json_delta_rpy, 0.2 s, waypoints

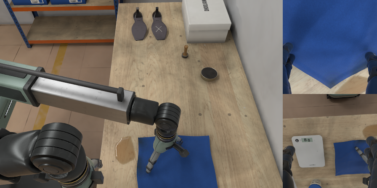R 521 -201 257, 0 0 -100, 0 100 0, 126, tips 0 -75 146, 12 74 147, -12 74 147. L 707 -3 31, 0 0 -100, -70 -71 0, 126, tips 0 75 145, 12 -74 147, -12 -74 147. Camera 655 -358 829, -3 62 -79, 100 1 -3

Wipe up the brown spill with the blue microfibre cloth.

{"left": {"position": {"x": 0.1, "y": -0.1, "z": -0.9}, "rotation": {"roll": 0.1, "pitch": 0.0, "yaw": 0.1}}}
